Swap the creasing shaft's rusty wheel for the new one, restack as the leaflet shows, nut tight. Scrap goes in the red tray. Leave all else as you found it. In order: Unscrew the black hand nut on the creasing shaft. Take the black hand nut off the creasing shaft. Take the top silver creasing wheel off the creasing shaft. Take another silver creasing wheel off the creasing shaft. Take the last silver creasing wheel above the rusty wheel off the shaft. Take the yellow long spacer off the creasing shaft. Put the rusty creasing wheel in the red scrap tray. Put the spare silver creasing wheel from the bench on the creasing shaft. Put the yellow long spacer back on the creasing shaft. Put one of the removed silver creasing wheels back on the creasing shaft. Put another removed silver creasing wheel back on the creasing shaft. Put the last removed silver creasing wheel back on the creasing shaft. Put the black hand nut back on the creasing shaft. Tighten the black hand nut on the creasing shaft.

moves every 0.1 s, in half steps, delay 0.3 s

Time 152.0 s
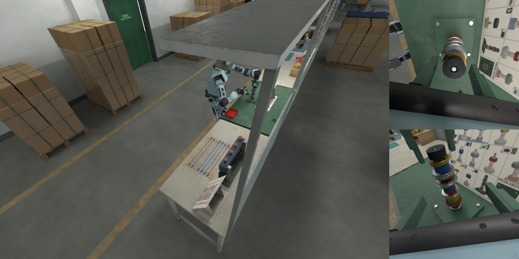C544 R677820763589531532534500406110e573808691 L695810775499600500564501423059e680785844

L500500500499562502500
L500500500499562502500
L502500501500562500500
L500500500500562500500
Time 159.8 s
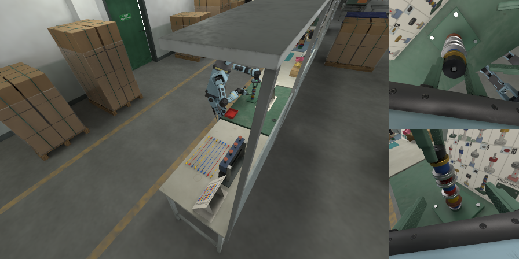C544 R677820763589531532534500406110e573808691 L695810775499600501401499484039e683779847

L500500500502422501500
L500500500502422501500
L500500500501422498500
L500500500501422498500
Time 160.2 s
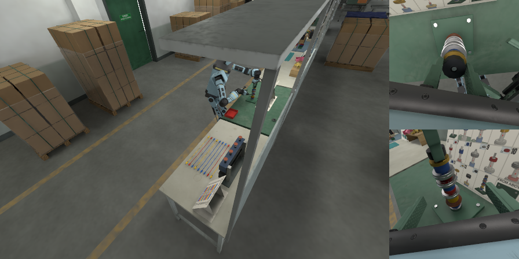C544 R677820763589531532534500406110e573808691 L695810775498600501426500433039e682782845

L500500500501422498500
L500500500501422498500
L500500500503422499500
L500500500502422501500
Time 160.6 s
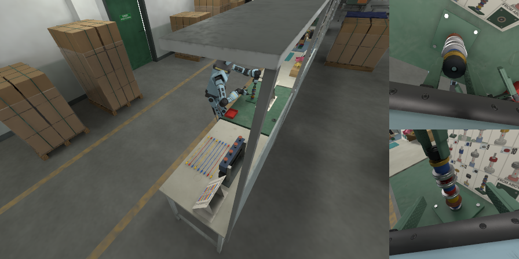C544 R677820763589531532534500406110e573808691 L694810775499600500475500403039e680785844

L500500500503422499500
L500500500503422499500
L500500500501422498500
L500500500501422498500
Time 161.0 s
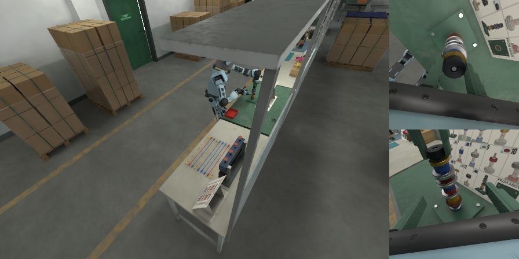C544 R677820763589531532534500406110e573808691 L694810775499600500532501405039e680785844

L500500500502422501500
L500500500502438501500
L500500500500470500500
L500500500500492500500
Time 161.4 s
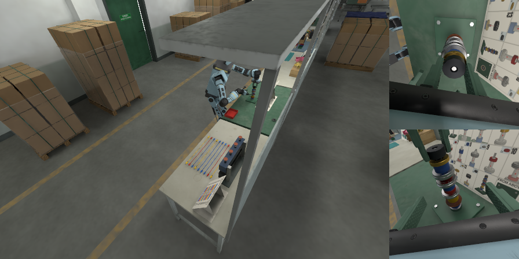C544 R677820763589531532534500406110e573808691 L694810775499600500579501439039e680785844

hold
hold
hold
L500498500
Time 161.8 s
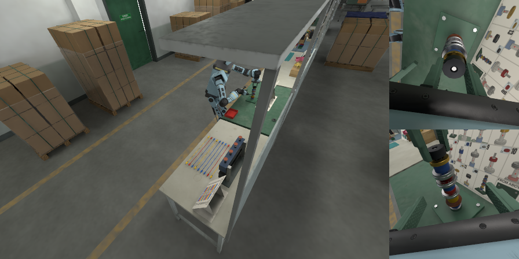C544 R677820763589531532534500406110e573808691 L694810775499600500587501450038e680785844

Le505492504
hold
L500500500
hold
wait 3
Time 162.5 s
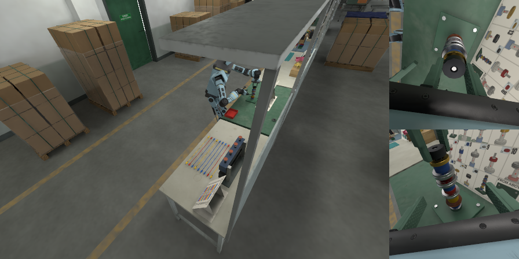C544 R677820763589531532534500406110e573808691 L694810775499600500587501450038e681784845

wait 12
L500500500500500500520
hold
hold
hold
hold
